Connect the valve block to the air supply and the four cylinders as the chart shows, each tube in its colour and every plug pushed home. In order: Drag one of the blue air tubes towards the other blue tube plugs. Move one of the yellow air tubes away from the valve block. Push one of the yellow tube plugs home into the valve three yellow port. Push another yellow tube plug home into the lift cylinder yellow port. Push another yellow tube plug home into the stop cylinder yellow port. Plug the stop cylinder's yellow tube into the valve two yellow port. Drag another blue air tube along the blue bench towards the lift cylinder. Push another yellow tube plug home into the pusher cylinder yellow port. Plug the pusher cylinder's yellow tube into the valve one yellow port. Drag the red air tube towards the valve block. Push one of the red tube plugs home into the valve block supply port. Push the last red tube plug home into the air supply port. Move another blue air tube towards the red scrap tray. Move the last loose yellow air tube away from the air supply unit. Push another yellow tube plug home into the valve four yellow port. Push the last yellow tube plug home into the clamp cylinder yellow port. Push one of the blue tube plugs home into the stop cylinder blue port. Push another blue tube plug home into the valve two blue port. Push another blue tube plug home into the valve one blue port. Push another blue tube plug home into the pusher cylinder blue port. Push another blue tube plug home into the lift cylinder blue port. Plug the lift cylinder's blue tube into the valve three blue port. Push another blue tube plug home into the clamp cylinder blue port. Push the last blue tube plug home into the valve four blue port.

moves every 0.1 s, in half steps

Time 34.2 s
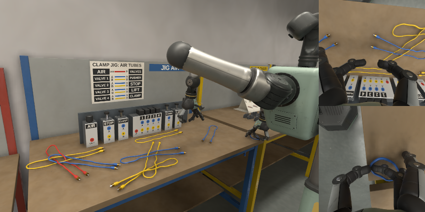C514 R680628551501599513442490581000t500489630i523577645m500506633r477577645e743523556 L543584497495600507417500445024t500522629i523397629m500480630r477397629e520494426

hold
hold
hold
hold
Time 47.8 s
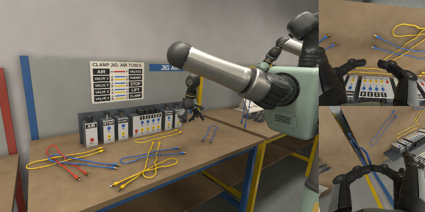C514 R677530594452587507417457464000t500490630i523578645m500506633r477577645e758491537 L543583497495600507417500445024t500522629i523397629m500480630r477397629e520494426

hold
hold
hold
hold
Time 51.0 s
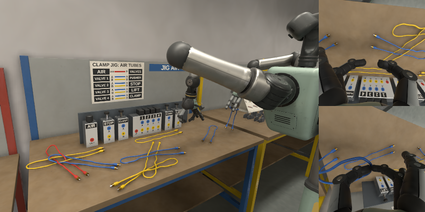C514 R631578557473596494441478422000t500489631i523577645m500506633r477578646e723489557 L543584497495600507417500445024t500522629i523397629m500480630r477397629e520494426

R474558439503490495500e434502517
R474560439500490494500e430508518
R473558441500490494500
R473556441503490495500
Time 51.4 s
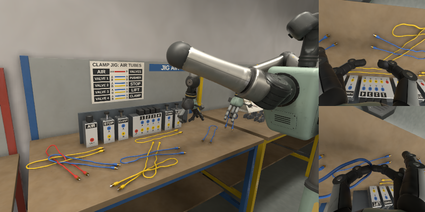C514 R625591544478597493446482418000t500489631i523578645m500506633r477578646e707490561 L543584497495600507417500445024t500522629i523397629m500480630r477397629e520494426

R474558439503490495500
R474558439503492495500t500513491m500480485
R473558441503492495500t500512492m500481487e413526502
R473558441501490496500e413528498
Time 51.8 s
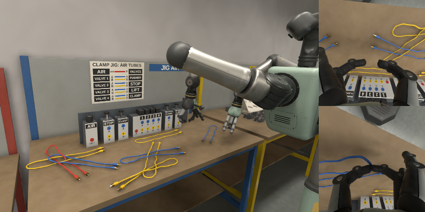C514 R619603533482598494450486414000t500489631i523577645m500506633r477578646e689495562 L543584497495600507417500445024t500522629i523397629m500480630r477397629e520494426

R474558439501490496500e409532491
R475558441503492495500t500513491m500480485e413540490
R476556443503492497500e415542483
R480550450503494497500
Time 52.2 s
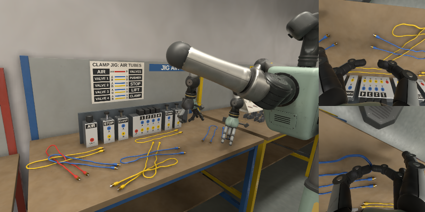C514 R612617519487599494456489411000t500489631i523577645m500506633r477578646e669503560 L542584497495600507417500445024t500522629i523397629m500480630r477397629e520494426

R482546457503498497500
R485540465504500499500t500512492m500482487
R489530472
R493522477502500499500
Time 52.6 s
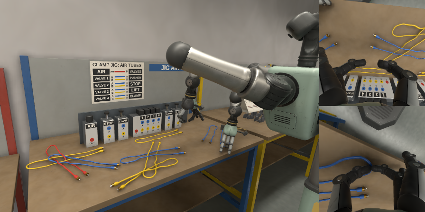C514 R609626511489599497457492410000t500489631i523577645m500506633r477578646e658510556 L542584497495600507417500445024t500522629i523397629m500480630r477397629e520494426

R495516485
R499508492
R501502497501500502500
Rt500513491m500480485
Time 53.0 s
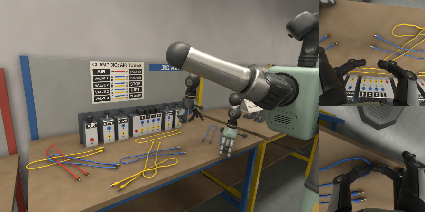C514 R607629509489599497457493410000t500489631i523577645m500506633r477578646e655512555 L542584497495600507417500445024t500522629i523397629m500480630r477397629e520494426

Rt500514490m500479483
Rm500479484r500501499
Rt500506493i500507497m500489489r500506496
Rt500493498i500514492m500507496r500509495
Rt500482499i500519488m500521498r500517490
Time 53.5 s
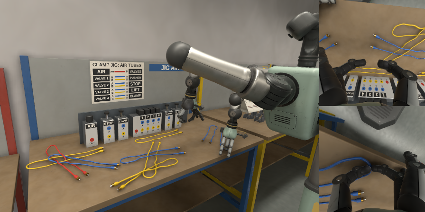C514 R607629509489599497457493410000t500489630i523580644m500506632r477580644e655513555 L542584497495600507417500445024t500522629i523397629m500480630r477397629e520494426

Rt500480501i500517488m500523499r500516490
Ri500512491r500513491
Rt500492501i500507495m500509500r500510492
Ri500504497
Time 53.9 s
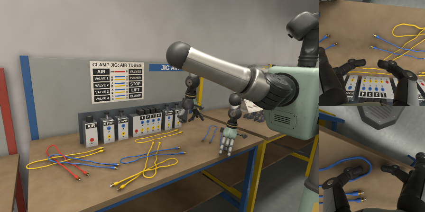C514 R607629509489599497457493410039t500471630i523600631m500528630r477598633e655513555 L542584497495600507417500445024t500522629i523397629m500480630r477397629e520494426

Ri500503498
Rt500500499
hold
hold
Rm500499500
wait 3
R504494499
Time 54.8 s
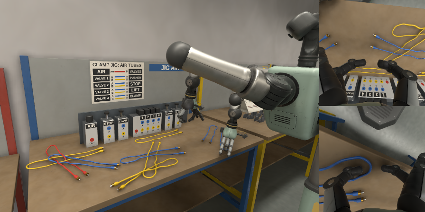C514 R607629509489599498457493410040t500470629i523603629m500528630r477602629e655513555 L542584497495600507417500445024t500522629i523397629m500480630r477397629e520494426

R504480499
R502460499
R502438499e511450496
R502424499
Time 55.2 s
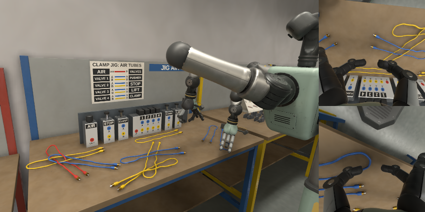C514 R607621509489599498457493410040t500470629i523603629m500528630r477602629e657506554 L542584497495600507417500445024t500522629i523397629m500480630r477397629e520494426

R504430499
R502444499
R502468499
hold
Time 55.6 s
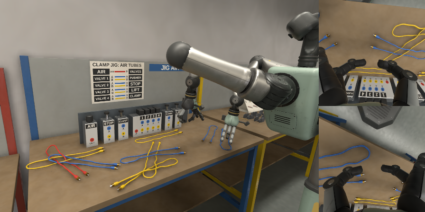C514 R607609509489599498457493410040t500470629i523603629m500528630r477602629e660498554 L543584497495600507417500445024t500522629i523397629m500480630r477397629e520494426

R502498499
hold
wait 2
R504498501
R505498503
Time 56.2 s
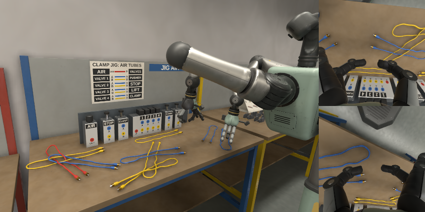C514 R607609509489599497457493410040t500470629i523603629m500528630r477602629e660498554 L542584497495600507417500445024t500522629i523397629m500480630r477397629e520494426

hold
hold
hold
R515492514502506499500 L490510509503500501500e502496508
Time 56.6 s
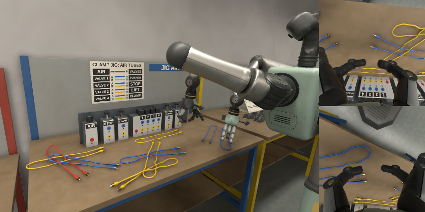C514 R608609509489599498457493410040t500470629i523603629m500528630r477602629e661498554 L542584497495600508417500445024t500522629i523397629m500480630r477397629e520494426

R530484535502512499500 L473522521505500503500
R548476558502516499500 L456536535508500504500
R562470577501518497500e592474525 L442550543508500504500
R572464588501520497500e607470521 L432558551509500503500
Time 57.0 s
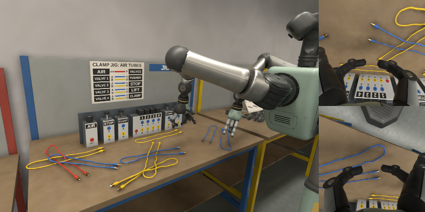C514 R619603523490600500446495416040t500470629i523603629m500528630r477602629e675494559 L531593506493599512417501445024t500522629i523397629m500480630r477397629e519497429

R575462592504522499500 L426560553512500505500
R575462592504522499500 L428558550512500505500
R576460594503522497500 L433556546512500505500e498532528
R573462590503520497500 L444546541509500503500
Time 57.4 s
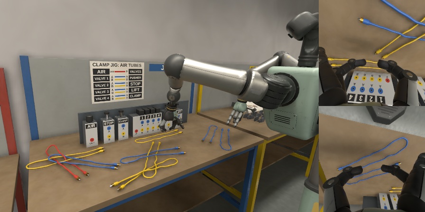C514 R635595544491600504433497426040t500470629i523603629m500528630r477602629e701490561 L516606517491598520417503445024t500522629i523397629m500480630r477397629e518505433

R573460592503520497500e599492488 L452538534509498501500
R573462590503520497500e587494483 L467528523509500501500
R569464587503520497500e572498482 L477518514507500502500
R559468574501518497500 L489506506
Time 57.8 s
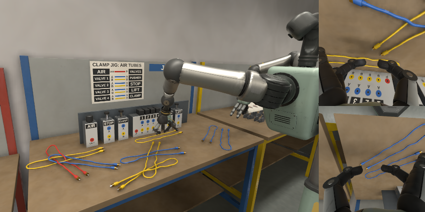C514 R650587563493600506423499437040t500470629i523603629m500528630r477602629e722489557 L509612522490597524417505445024t500522629i523397629m500480630r477397629e518509436

R548472560501516497500
R534482542501514497500 L502498499
R520488525503510497500
R510494512
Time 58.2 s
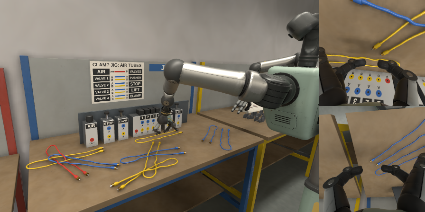C514 R656583572495600507417500444040t500470629i523603629m500528630r477602629e729490555 L509612522490597524417505445024t500522629i523397629m500480630r477397629e518509437

hold
R502498499
hold
B500501500
B504508500
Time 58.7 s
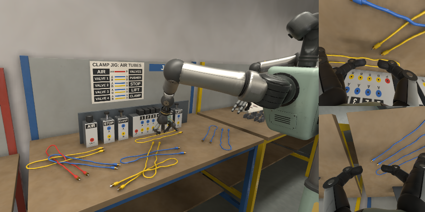C514 R656583572495600508417501444040t500470629i523603629m500528630r477602629e729490555 L509612522490597524417505445024t500522629i523397629m500480630r477397629e518509437

B510521500
B515535500
B519544500
B522548500
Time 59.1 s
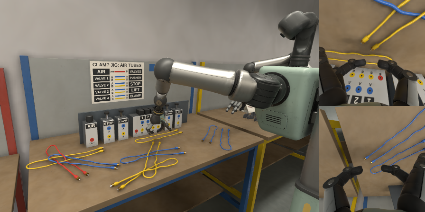C514 R642584570495600508417500444040t500470629i523603629m500528630r477602629e714489553 L495612520490597524417505445024t500522629i523397629m500480630r477397629e504509434

B522548500
B517539500
B512527500
B506513500
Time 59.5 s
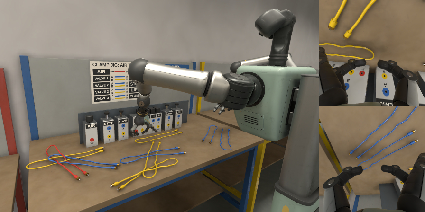C514 R623583566496600508417501444040t500470629i523603629m500528630r477602629e696490550 L475613516491597524417506445024t500522629i523397629m500480630r477397629e484509431

hold
hold
hold
hold
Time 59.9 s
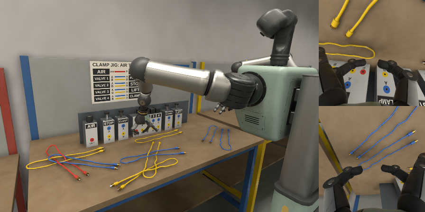C514 R624583566495600508417500444040t500470629i523603629m500528630r477602629e696490550 L476611517490597524417505445024t500522629i523397629m500480630r477397629e484509431

hold
R497498497
hold
hold
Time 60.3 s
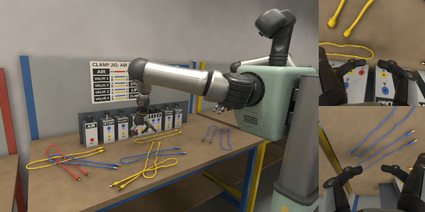C514 R622583566496600508417501444040t500470629i523603629m500528630r477602629e695489550 L475612516490597524417505445024t500522629i523397629m500480630r477397629e484509431

hold
L490498514
L477500528
L474506538
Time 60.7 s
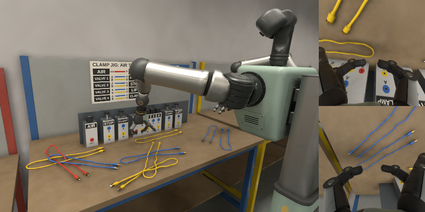C514 R623583566495600508417501444040t500470629i523603629m500528630r477602629e695489550 L472612519490597524417505445024t500522629i523397629m500480630r477397629e485510434

L476514537
L484520524
L495522506
L499514496
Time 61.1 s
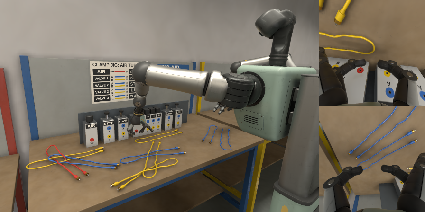C514 R622584567495600508417501444040t500470629i523603629m500528630r477602629e695490550 L469616525490597524417505445024t500522629i523397629m500480630r477397629e486513440

hold
L501498497
hold
hold
hold
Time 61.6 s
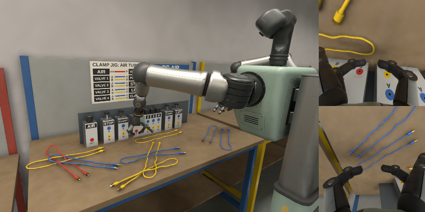C514 R623583566495600508417501444040t500470629i523603629m500528630r477602629e695489550 L469617525490597524417505445024t500522629i523397629m500480630r477397629e486513440

L499512498502500499500
L498526501503500497500
L498536501503500497500
L500538500504500499500
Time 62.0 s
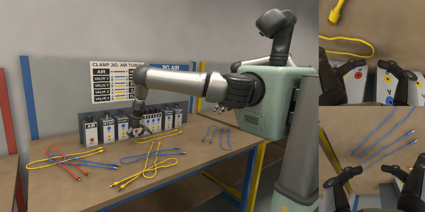C514 R623583566495600508417501444040t500470629i523603629m500528630r477602629e695489550 L468622525492596525417508445024t500522629i523397629m500480630r477397629e486517441

L499536498
L499528498e504512513
L502520499e504510513
L504514499e501512508
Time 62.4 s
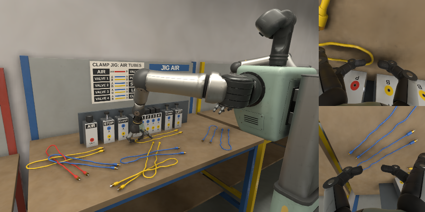C514 R622583566495600508417501444040t500470629i523603629m500528630r477602629e695489550 L468629526492596527417508445024t500522629i523397629m500480630r477397629e486520442

L501508496e502508506
hold
hold
hold
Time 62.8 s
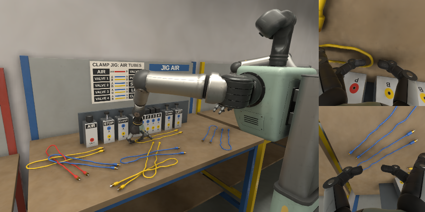C514 R623583566495600508417501444040t500470629i523603629m500528630r477602629e695490550 L468630525492596527417508445024t500521629i523397629m500480630r477397629e486521442

L501500497
L501504497
hold
hold
L502502499499500498500t500499501m500501501
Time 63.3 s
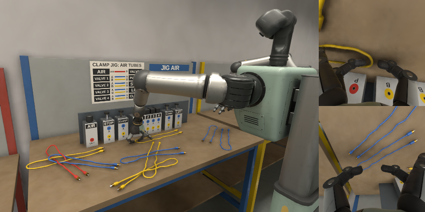C514 R623583566495600508417501444040t500470629i523603629m500528630r477602629e695490550 L468630525492596527417508445023t500521628i523397629m500480630r477397629e486521442

Lt500496501m500505501
Lm500505500
Lt500496501m500505500
Lt500497501m500506500
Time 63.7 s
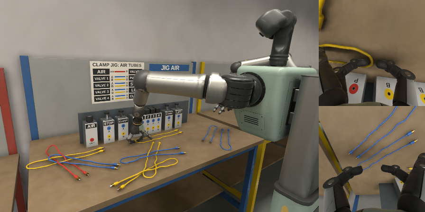C514 R623583566495600508417501444040t500470629i523603629m500528630r477602629e695490550 L468630525492596526417508445015t500517628i523397629m500485631r477397629e487521443

Lm500505500
Lt500497501m500505500
Lt500497500m500506499
Lt500496500
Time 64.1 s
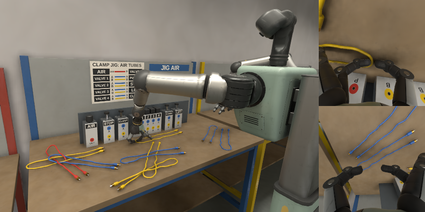C514 R623583566495600508417501444040t500470629i523603629m500528630r477602629e695490550 L468630525492596526417508445007t500515629i523397629m500490631r477397629e487521443

Lt500496500m500505500
Lt500496500m500505500
Lt500496500m500505500
Lt500496501m500505500
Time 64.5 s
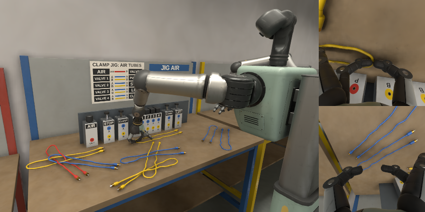C514 R623583566495600508417501444040t500470629i523603629m500528630r477602629e695490550 L468630526492596526417508445000t500512629i523397629m500494631r477397629e487521443

Lt500497499i500501501m500506497r500501501
Lt500489493i500505504m500518487r500505505
Lt500483487i500506505m500527477r500506505
Lt500481485i500506505m500529473r500506505
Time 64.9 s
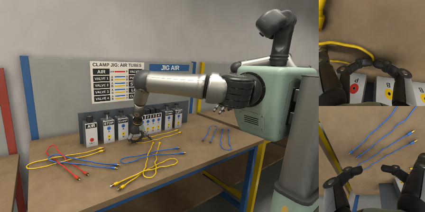C514 R623583566495600508417501444040t500470629i523603629m500528630r477602629e695490550 L468630525492596526417509445000t500511629i523402632m500495631r477401633e487521443

Li500506505r500506505
Lt500481485i500506505m500529474r500506505
Li500507505r500507505
Li500507504r500506504
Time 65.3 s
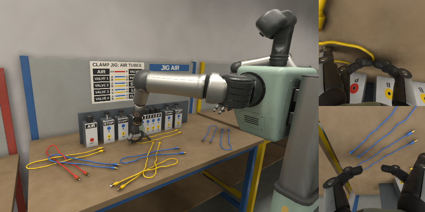C514 R623583566495600508417501444040t500470629i523603629m500528630r477602629e695490550 L468630525492596527417509445000t500511629i523407637m500495631r477408638e487521442

Li500507504r500504503
Lt500480485i500507504r500505503
L501500497i500507504r500505503
L503486497m500530473r500502501
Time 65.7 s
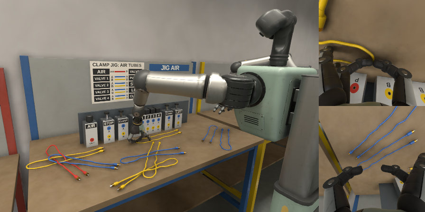C514 R623583566495600508417501444040t500470629i523603629m500528630r477602629e695490550 L468630525493596527417509445000t500511630i523410638m500495631r477414642e486521442

L505466496t500480484i500507504r500502501
L519436494502496499500i500507504r500502501
L536418489503492495500t500482486i500507504m500527477r500504502
L555418476502488493500t500485490i500507503m500523483r500505502
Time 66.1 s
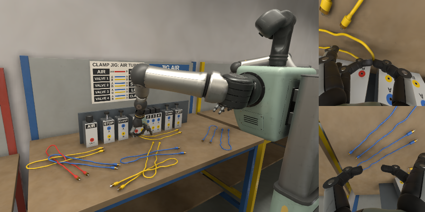C514 R623583566495600508417501444040t500470629i523603629m500528630r477602629e695490550 L474616524494596528420511441000t500511630i523419643m500495632r477417643e485515437

L571432465500486494500t500484489i500507503m500524481e494464466
L583448457498482494500t500482487i500504502m500526478r500503501e497466470
L587462451496480493500t500480485i500501501m500529474r500503501
L591470448494480494500t500479483m500531471r500503501
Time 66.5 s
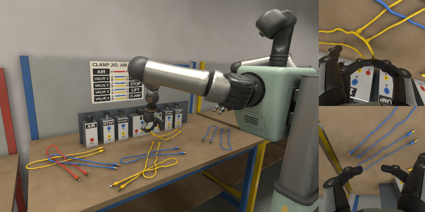C514 R623583566495600508417501444040t500470629i523603629m500528630r477602629e695490550 L491606514494597525429514431000t500511631i523423646m500495632r477421645e483508428

L591472450494482494500
L596478451494482494500
L599486454494480494500t500478482e504488513
L602492464494482494500e507486529
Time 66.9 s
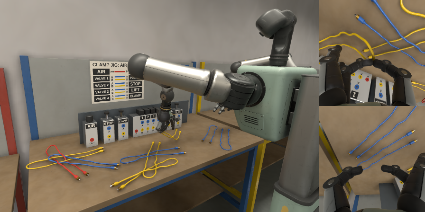C514 R622583566495600508417501444040t500470629i523603629m500528630r477602629e695490550 L512602504495598521441514421000t500511631i523423646m500495632r477423645e484506427

L604498469493482492500e511490543
L605504473495482491500e516494551
L605506475495484491500
L605512475495484491500
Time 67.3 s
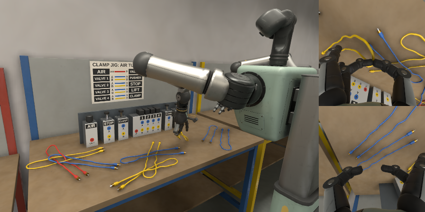C514 R623583566495600508417501444040t500470629i523603629m500528630r477602629e695490550 L535603499498599517452514413000t500510631i523423646m500495632r477423645e487504438

L603518474494484489500
L600526472493486490500
L597534474493486490500
L597546474493486490500e533534571
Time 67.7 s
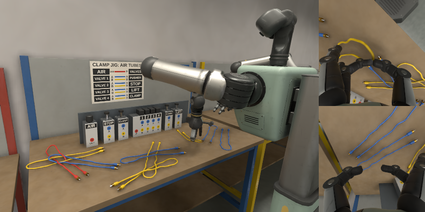C514 R623583566495600508417501444040t500470629i523603629m500528630r477602629e695489550 L554608494502599512462512408000t500510631i523423646m500495632r477423645e493508453

L591552475494488487500e534544563
L584556473494490487500e531552553
L575556472492492488500
L561554472493494490500
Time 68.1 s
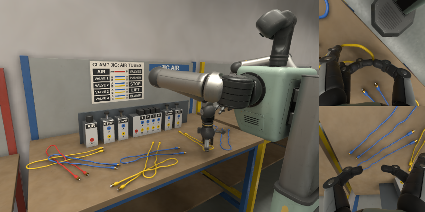C514 R623584566495600508417501444040t500470629i523603629m500528630r477602629e695490550 L573620488510599507470510405000t500510631i523423646m500495632r477423645e501519466

L540548475493496492500
L524538478494500494500t500479483m500530473
L514526483t500481485m500528476
L507514489499500498500t500484488i500503501m500524481r500503502
